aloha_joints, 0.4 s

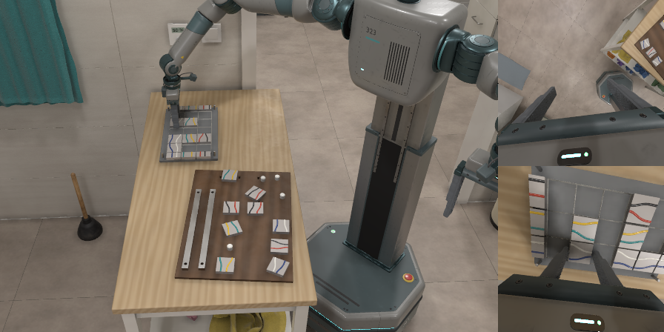R joints 37 84 -85 70 -75 44 23, 333 -777 36, 0 0 -100, 70 72 1, 62. L joints 86 67 -61 100 93 -115 33, 539 487 477, 0 0 -100, 0 -100 0, 128. Torso joints 895. Base. Camera 1397 626 1262, -56 -52 -65, -68 73 0
[1.499, 1.176, -1.062, 1.740, 1.621, -2.011, 0.569, 1.00, 0.641, 1.473, -1.476, 1.222, -1.304, 0.764, 0.398, 0.49, 0.895, 0.000, 0.000, 0.000]

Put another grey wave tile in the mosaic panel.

[1.499, 1.176, -1.062, 1.740, 1.621, -2.010, 0.569, 1.00, 0.676, 1.529, -1.453, 1.328, -1.378, 0.811, 0.497, 0.52, 0.895, 0.000, 0.000, 0.000]
